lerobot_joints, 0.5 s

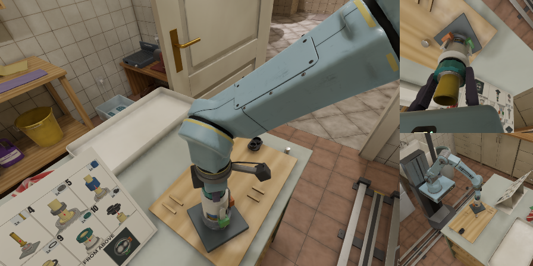R joints -5 32 11 100 -23 58 -41, 560 116 193, -1 0 -100, -71 71 1, 53. Torso joints 555. Camera 411 306 603, 50 -54 -68, -79 -61 -9
{"j1.pos": -5.5, "j2.pos": 32.3, "j3.pos": 10.7, "j4.pos": 99.6, "j5.pos": -22.7, "j6.pos": 57.6, "j7.pos": -40.9, "grip.pos": 74, "t1.pos": 555.5}

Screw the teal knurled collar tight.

{"j1.pos": -10.7, "j2.pos": 33.4, "j3.pos": 3.8, "j4.pos": 97.3, "j5.pos": -17.5, "j6.pos": 57.9, "j7.pos": -17.3, "grip.pos": 61, "t1.pos": 555.4}
